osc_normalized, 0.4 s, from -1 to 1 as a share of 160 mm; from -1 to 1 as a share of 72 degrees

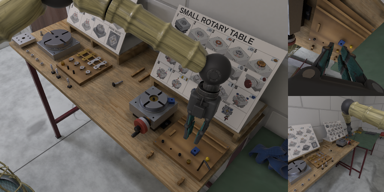R 668 -741 967, -26 -4 -97, 16 -99 -1, 24. Base. Camera 181 -946 1650, 53 45 -71, 65 -76 0

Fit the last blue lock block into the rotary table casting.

[-0.069, -0.094, -0.098, 0.000, 0.002, -0.190, 0.58, 0.000, 0.000, 0.000]
